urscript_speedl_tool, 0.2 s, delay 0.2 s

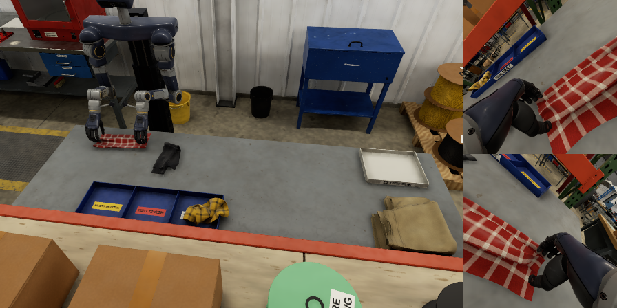R -778 1145 1330, 0 100 -3, -9 -3 -100, 54, tips 15 13 125, 21 81 126, 4 82 126, -13 82 122, -28 85 109. L -535 1143 1309, -1 100 -3, 9 3 100, 55, tips 15 -12 125, 21 -82 126, 4 -82 126, -13 -83 122, -28 -85 110. Base. Camera 1183, -1 70 71, 100 2 0

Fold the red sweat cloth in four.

speedl(in_tool([-0.002, 0.000, 0.034, 0.03, -0.01, 0.01]), a=5) # right
rq_move(56) # right
set_thumb([0.000, 0.000, 0.000]) # right
set_index([0.000, 0.000, 0.000]) # right
set_middle([0.000, 0.000, 0.000]) # right
set_ring([0.000, 0.000, 0.000]) # right
set_little([0.000, 0.000, 0.000]) # right
speedl(in_tool([-0.002, 0.003, 0.028, -0.05, -0.02, 0.00]), a=5) # left
rq_move(54) # left
set_thumb([0.000, 0.000, 0.000]) # left
set_index([0.000, 0.000, 0.000]) # left
set_middle([0.000, 0.000, 0.000]) # left
set_ring([0.000, 0.000, 0.000]) # left
set_little([0.000, -0.006, -0.003]) # left
set_base([0.000, 0.000, 0.00])
